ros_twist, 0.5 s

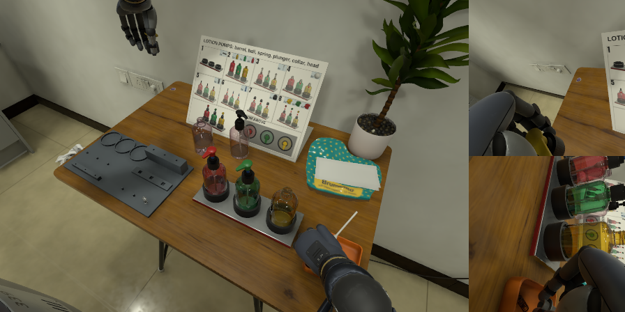R 472 -181 41, 53 -19 -83, 32 95 -1, 2, tips 15 33 125, 16 57 126, 6 44 68, -10 41 61, -21 40 55. L 591 362 332, 0 0 -100, -56 -83 0, 21, tips 14 -28 124, 20 -65 126, 4 -63 125, -13 -59 122, -28 -60 109. Base. Camera 174 -165 604, 57 39 -72, 56 -83 -1

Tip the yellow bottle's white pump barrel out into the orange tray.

right_twist: {linear: {x: -0.001, y: 0.009, z: -0.005}, angular: {x: -0.13, y: -0.48, z: -0.03}}
right_gripper: {position: 0.000}
right_thumb: {thumb_x: 0.000, thumb_y: 0.000, thumb_z: 0.000}
right_index: {index_x: 0.000, index_y: 0.000, index_z: 0.000}
right_middle: {middle_x: 0.000, middle_y: 0.000, middle_z: 0.000}
right_ring: {ring_x: 0.000, ring_y: 0.000, ring_z: 0.000}
right_little: {little_x: 0.000, little_y: 0.000, little_z: 0.000}
left_twist: {linear: {x: 0.000, y: 0.000, z: 0.000}, angular: {x: 0.00, y: 0.00, z: 0.00}}
left_gripper: {position: 0.006}
left_thumb: {thumb_x: 0.000, thumb_y: 0.000, thumb_z: 0.000}
left_index: {index_x: 0.000, index_y: 0.000, index_z: 0.000}
left_middle: {middle_x: 0.000, middle_y: 0.000, middle_z: 0.000}
left_ring: {ring_x: 0.000, ring_y: 0.000, ring_z: 0.000}
left_little: {little_x: 0.000, little_y: 0.000, little_z: 0.000}
cmd_vel: {linear: {x: 0.000, y: 0.000}, angular: {z: 0.000}}
